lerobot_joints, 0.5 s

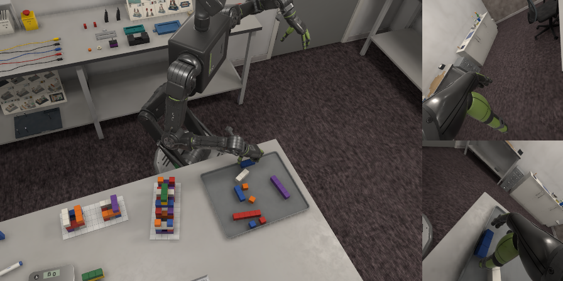R joints -3 18 -2 113 41 -79 -37, 385 -187 52, 0 0 -100, 67 75 0, 85, tips 15 -3 124, 24 97 125, 7 97 125, -10 40 66, -21 39 59. L joints 19 71 13 134 73 -98 38, 368 345 366, 0 0 -100, -100 0 0, 96, tips 15 12 123, 21 -106 124, 4 -106 125, -13 -107 122, -28 -104 102. Torso joints 445. Base. Camera 542 -1142 1469, -21 55 -81, 90 42 6
{"right_j1.pos": -2.6, "right_j2.pos": 18.1, "right_j3.pos": -2.5, "right_j4.pos": 113.3, "right_j5.pos": 41.2, "right_j6.pos": -79.2, "right_j7.pos": -36.8, "right_grip.pos": 89, "right_thumb_x.pos": 14.9, "right_thumb_y.pos": -3.5, "right_thumb_z.pos": 124.3, "right_index_x.pos": 23.9, "right_index_y.pos": 96.6, "right_index_z.pos": 125.4, "right_middle_x.pos": 6.8, "right_middle_y.pos": 97.2, "right_middle_z.pos": 125.2, "right_ring_x.pos": -10.0, "right_ring_y.pos": 40.4, "right_ring_z.pos": 65.8, "right_little_x.pos": -21.4, "right_little_y.pos": 38.7, "right_little_z.pos": 59.3, "left_j1.pos": 19.4, "left_j2.pos": 71.5, "left_j3.pos": 12.6, "left_j4.pos": 133.6, "left_j5.pos": 73.2, "left_j6.pos": -97.9, "left_j7.pos": 37.6, "left_grip.pos": 100, "left_thumb_x.pos": 15.0, "left_thumb_y.pos": 12.0, "left_thumb_z.pos": 123.1, "left_index_x.pos": 21.1, "left_index_y.pos": -105.6, "left_index_z.pos": 124.2, "left_middle_x.pos": 4.0, "left_middle_y.pos": -106.2, "left_middle_z.pos": 125.3, "left_ring_x.pos": -12.6, "left_ring_y.pos": -106.9, "left_ring_z.pos": 121.5, "left_little_x.pos": -28.2, "left_little_y.pos": -104.4, "left_little_z.pos": 102.2, "t1.pos": 445.3, "forward.pos": 0.0, "left.pos": 0.0, "turn_left.pos": 0.0}

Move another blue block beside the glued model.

{"right_j1.pos": -3.9, "right_j2.pos": 17.4, "right_j3.pos": -3.0, "right_j4.pos": 109.6, "right_j5.pos": 41.0, "right_j6.pos": -74.7, "right_j7.pos": -39.2, "right_grip.pos": 89, "right_thumb_x.pos": 15.0, "right_thumb_y.pos": -4.1, "right_thumb_z.pos": 124.3, "right_index_x.pos": 23.9, "right_index_y.pos": 97.0, "right_index_z.pos": 125.4, "right_middle_x.pos": 6.8, "right_middle_y.pos": 97.9, "right_middle_z.pos": 125.2, "right_ring_x.pos": -10.0, "right_ring_y.pos": 40.4, "right_ring_z.pos": 65.3, "right_little_x.pos": -21.2, "right_little_y.pos": 38.6, "right_little_z.pos": 59.3, "left_j1.pos": 19.4, "left_j2.pos": 71.5, "left_j3.pos": 12.6, "left_j4.pos": 133.6, "left_j5.pos": 73.2, "left_j6.pos": -97.9, "left_j7.pos": 37.6, "left_grip.pos": 100, "left_thumb_x.pos": 15.0, "left_thumb_y.pos": 12.0, "left_thumb_z.pos": 123.1, "left_index_x.pos": 21.1, "left_index_y.pos": -105.6, "left_index_z.pos": 124.2, "left_middle_x.pos": 4.0, "left_middle_y.pos": -106.2, "left_middle_z.pos": 125.3, "left_ring_x.pos": -12.6, "left_ring_y.pos": -106.9, "left_ring_z.pos": 121.5, "left_little_x.pos": -28.2, "left_little_y.pos": -104.4, "left_little_z.pos": 102.2, "t1.pos": 445.3, "forward.pos": 0.0, "left.pos": 0.0, "turn_left.pos": 0.0}
